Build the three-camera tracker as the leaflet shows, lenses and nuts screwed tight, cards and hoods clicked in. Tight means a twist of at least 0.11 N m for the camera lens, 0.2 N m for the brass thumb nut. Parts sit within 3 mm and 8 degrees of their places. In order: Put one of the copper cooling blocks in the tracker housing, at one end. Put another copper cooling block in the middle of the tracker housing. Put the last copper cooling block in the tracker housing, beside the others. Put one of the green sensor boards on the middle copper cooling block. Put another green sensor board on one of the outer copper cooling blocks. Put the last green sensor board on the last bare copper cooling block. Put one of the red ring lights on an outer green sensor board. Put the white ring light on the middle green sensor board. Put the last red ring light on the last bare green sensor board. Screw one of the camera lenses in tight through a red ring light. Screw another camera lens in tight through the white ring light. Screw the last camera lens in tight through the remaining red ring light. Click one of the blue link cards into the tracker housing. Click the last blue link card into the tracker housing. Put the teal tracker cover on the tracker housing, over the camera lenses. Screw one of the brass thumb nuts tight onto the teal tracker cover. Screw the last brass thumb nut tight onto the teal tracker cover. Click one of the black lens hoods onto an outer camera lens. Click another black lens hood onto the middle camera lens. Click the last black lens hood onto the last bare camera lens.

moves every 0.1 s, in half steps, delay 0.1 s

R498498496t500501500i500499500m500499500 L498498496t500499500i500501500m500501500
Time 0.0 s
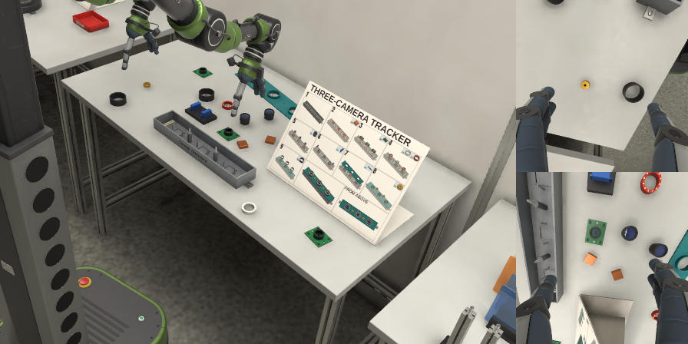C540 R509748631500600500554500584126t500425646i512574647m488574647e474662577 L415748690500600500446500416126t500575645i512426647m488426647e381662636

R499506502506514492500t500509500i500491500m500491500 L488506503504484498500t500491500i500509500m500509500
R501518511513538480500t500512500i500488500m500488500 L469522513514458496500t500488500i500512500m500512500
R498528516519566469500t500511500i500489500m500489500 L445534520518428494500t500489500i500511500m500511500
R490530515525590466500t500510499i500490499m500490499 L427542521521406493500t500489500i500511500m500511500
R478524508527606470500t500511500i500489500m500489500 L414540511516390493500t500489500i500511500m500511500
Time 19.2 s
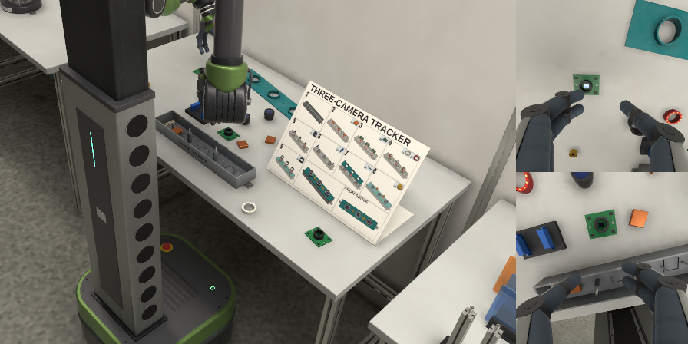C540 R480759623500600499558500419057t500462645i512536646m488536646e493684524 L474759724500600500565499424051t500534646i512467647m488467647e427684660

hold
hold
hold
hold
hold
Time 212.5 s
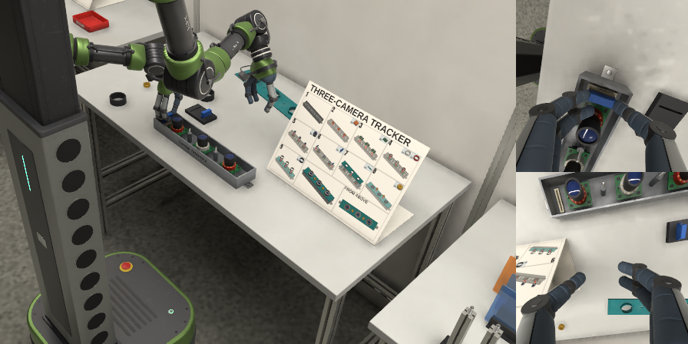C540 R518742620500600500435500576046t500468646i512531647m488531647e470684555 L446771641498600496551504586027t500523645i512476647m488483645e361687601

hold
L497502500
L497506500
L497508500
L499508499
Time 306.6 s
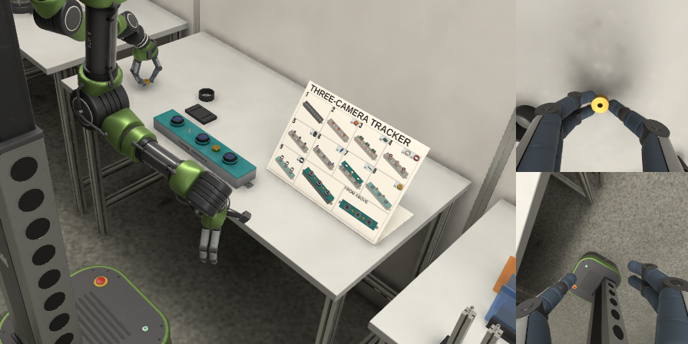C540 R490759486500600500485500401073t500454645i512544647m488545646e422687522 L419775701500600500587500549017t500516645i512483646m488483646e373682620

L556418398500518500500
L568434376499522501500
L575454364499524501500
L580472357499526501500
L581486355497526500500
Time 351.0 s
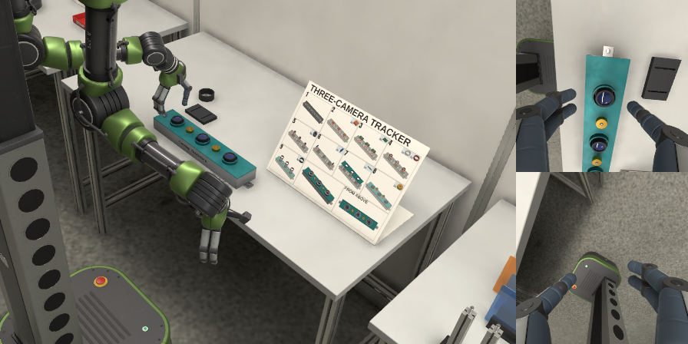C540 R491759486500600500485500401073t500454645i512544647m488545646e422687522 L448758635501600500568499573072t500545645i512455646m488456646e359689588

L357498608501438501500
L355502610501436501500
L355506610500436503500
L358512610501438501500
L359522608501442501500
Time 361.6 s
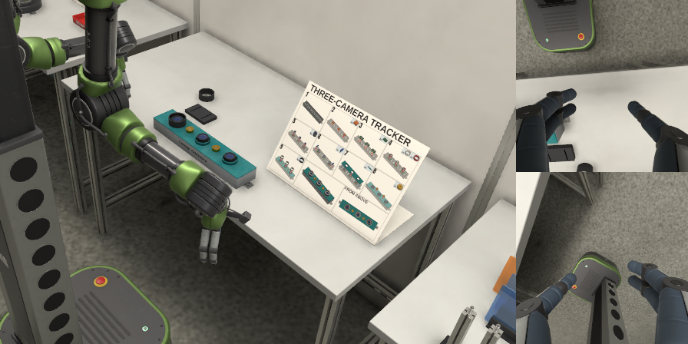C540 R490759486500600500485500401073t500454645i512544647m488545646e422687522 L403759651500600500443500582074t500546646i512456647m488456646e350688579

B509497500
B517494500
B526490500
B535486500
B543484500
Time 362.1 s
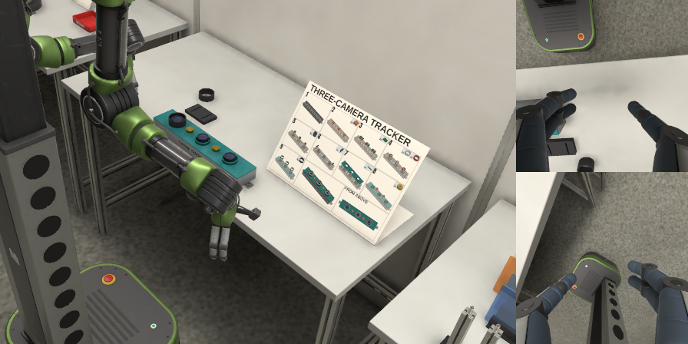C540 R498758490500600500485500401073t500454645i512544647m488545646e429687525 L410759654501600500443500582074t500546646i512456647m488456646e357688582

B549482501
L503500500 B553480501
B557478500
B559477500
B560477501
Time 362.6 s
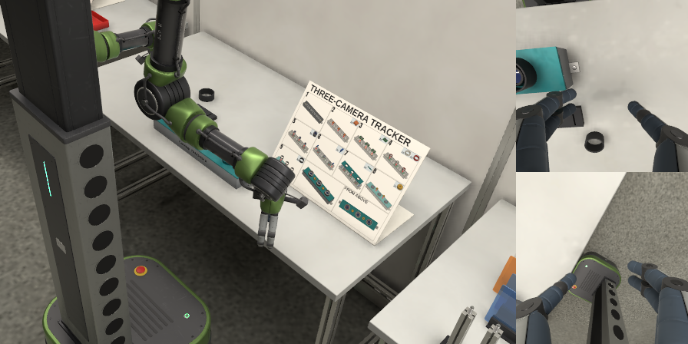C540 R527759503500600500485500401073t500454645i512544647m488545646e456687537 L439759667500600500443500582074t500546646i512456647m488456646e383688594

B559478501
B557479500
B553480500
B548481500
B542484500
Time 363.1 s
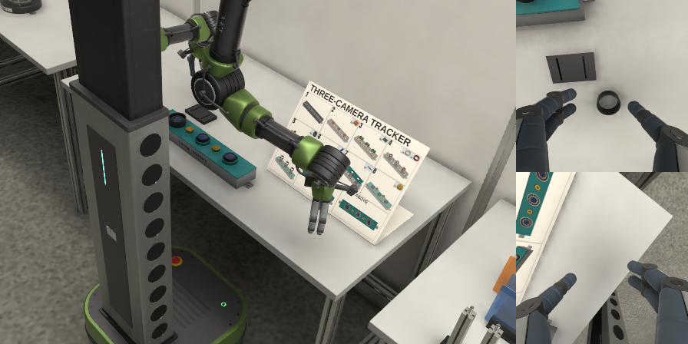C540 R558759517500600500485500401073t500454645i512544647m488545646e487687551 L470759681500600500443500582074t500546646i512456647m488456646e414688608

B535487501
B527490501
B519493500
B510496500
hold
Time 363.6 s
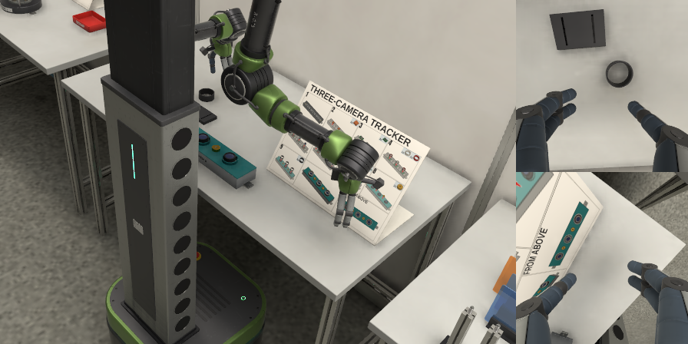C540 R573759523500600500485500401073t500454645i512544647m488545646e504687559 L485759687500600500443500582074t500546646i512456647m488456646e431688615

hold
hold
hold
hold
hold
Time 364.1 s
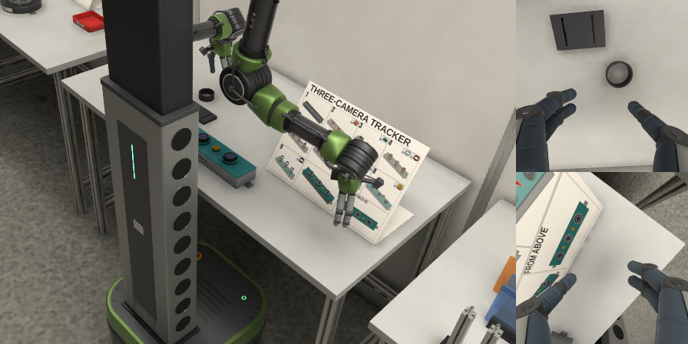C540 R573759523500600500485500401073t500454645i512544647m488545646e505687559 L484759687500600500443500582074t500546646i512456647m488456646e432688616

hold
hold
hold
L460502506500488500500
L428510513500478500500
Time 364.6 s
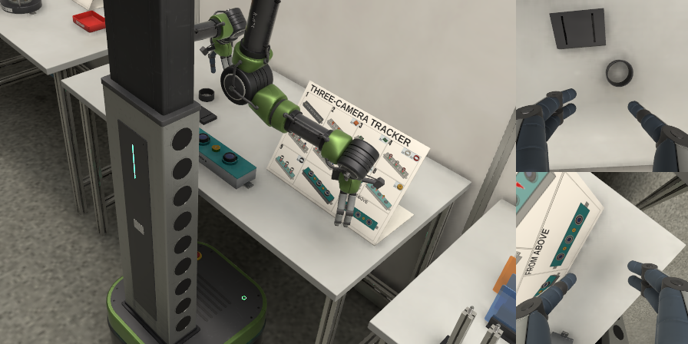C540 R573759523500600500485500401073t500454645i512544647m488545646e505687559 L485759688500600500443500582074t500546646i512456647m488456646e432688616

L424532514500472500500
L442548510500474500500
L469542506
L486524503501490501500
hold
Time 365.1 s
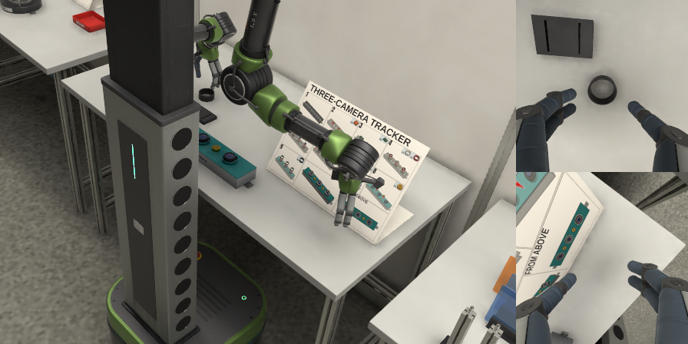C540 R573759523500600500485500401073t500454645i512544647m488545646e505687559 L473766690500600499430501572074t500546646i512456647m488456646e432688613

hold
L499500499
hold
L499512499t500495500i500505500m500505500
L500532500
L500550500t500495500i500505500m500505500
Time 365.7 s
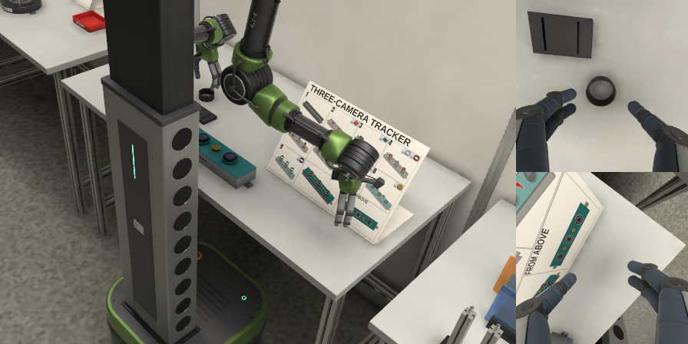C540 R573759523500600500485500401073t500454645i512544647m488545646e505687559 L473767690500600500429500571072t500545646i512456647m488456647e433688613

L500558500t500495500i500505500m500505500
L499552499t500495500i500505500m500505500
L499538499t500495500i500505500m500505500
L499524499501500499500t500495500i500505500m500505500
L499512499t500495500i500505500m500505500
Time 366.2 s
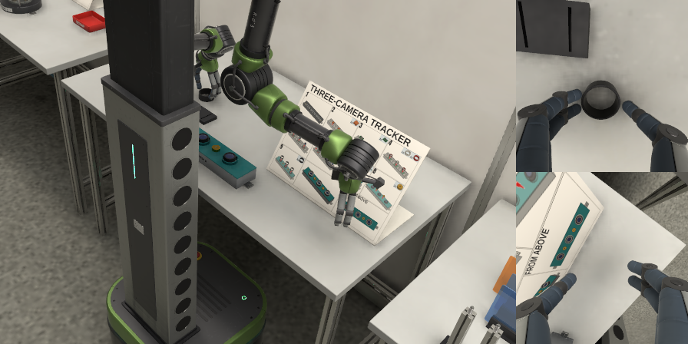C540 R573759524500600500485500401073t500454645i512544647m488545646e505687559 L473776690500600500429500571058t500538646i512464647m488463647e435688616

Lt500495500i500505500m500505500
Lt500493498i500505499m500505499
Lt500480494i500516496m500515497
Lt500467488i500526493m500525493
Lt500465486i500529491m500528492
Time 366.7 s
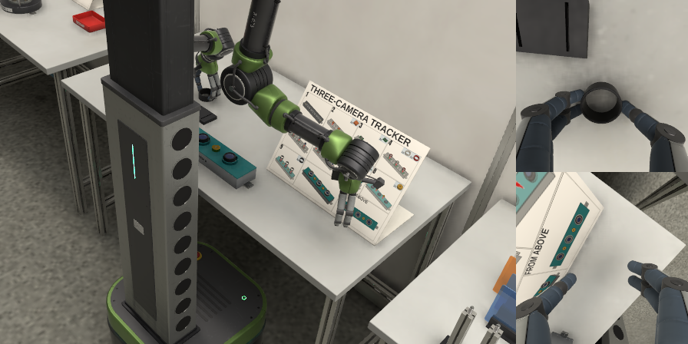C540 R573759523500600500485500401073t500454645i512544647m488545646e505687559 L473778690500600500429500571049t500533645i512467647m488467646e435688616

Lt500465486i500530491m500530491
Li500530490
hold
L499498499
L499486499
L500470497500502500500
L501442493500510500500
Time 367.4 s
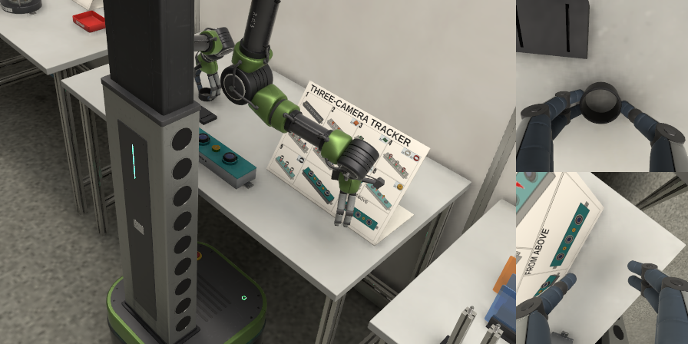C540 R573759523500600500485500401073t500454645i512544647m488545646e505687559 L473778690500600500429500571047t500532644i512467646m488467646e435688616

L506418483500520500500
L515400450500532500500
L528398415500544500500
L539420378500556500500
L544450354499562499500
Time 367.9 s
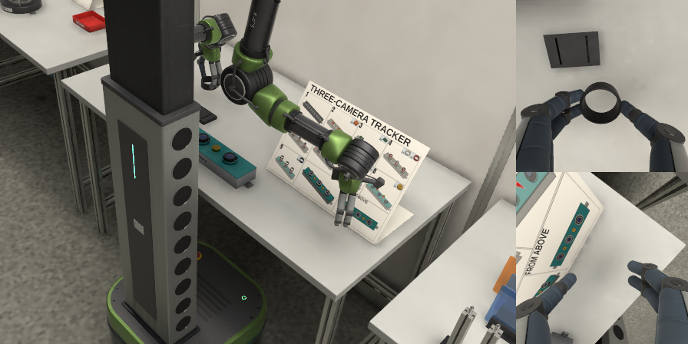C540 R573759524500600500485500401073t500454645i512544647m488545646e505687559 L475762683500600500441500581047t500532644i512467646m488467646e427686609

L539478342499566499500
L531492339497568500500
L517498344497566500500
L503500350496562499500
L490502357496558499500
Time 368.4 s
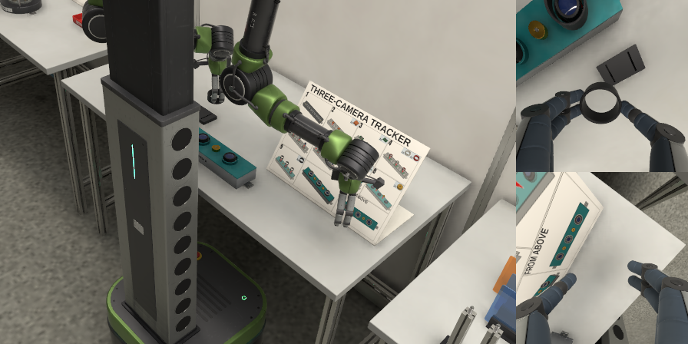C540 R573759523500600500485500401073t500454645i512544647m488545646e505687559 L483756652500600501483499599047t500532644i512467646m488467646e404681617

L480502364496552499500
L471504370497548500500
L469506373497544500500
L463512373497542500500
L469524395497532500500
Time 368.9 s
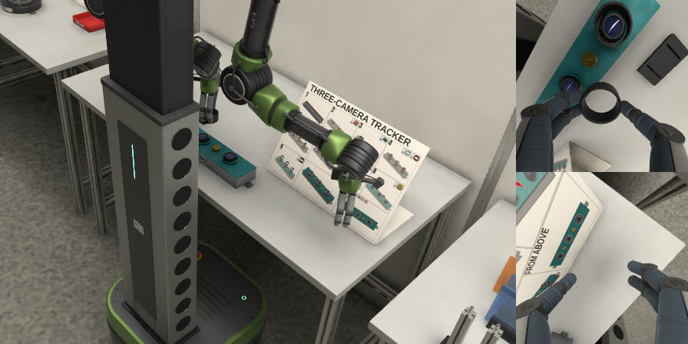C540 R573759523500600500485500401073t500454645i512544647m488545646e505687559 L480756624500600501520499598047t500532644i512467646m488467646e403678646

L477534427499520501500
L487532459499510501500
hold
hold
hold
